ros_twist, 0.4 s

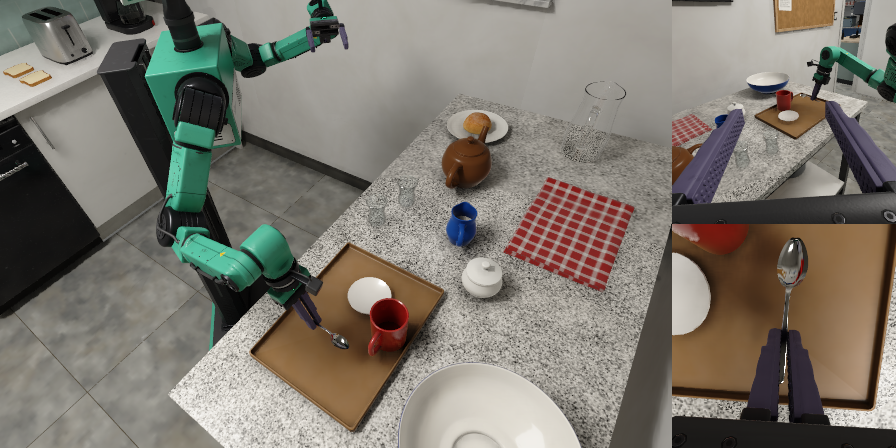R 240 -550 74, 25 -14 -96, -74 -67 -9, 6. L 392 117 361, -1 -100 -7, -100 1 5, 80. Camera 282 -1018 845, 4 69 -72, 99 -15 -8

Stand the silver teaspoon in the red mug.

right_twist: {linear: {x: 0.032, y: -0.006, z: 0.123}, angular: {x: 0.48, y: -0.07, z: -0.54}}
right_gripper: {position: 0.000}
left_twist: {linear: {x: 0.001, y: -0.001, z: 0.000}, angular: {x: 0.00, y: 0.00, z: 0.00}}
left_gripper: {position: 0.080}
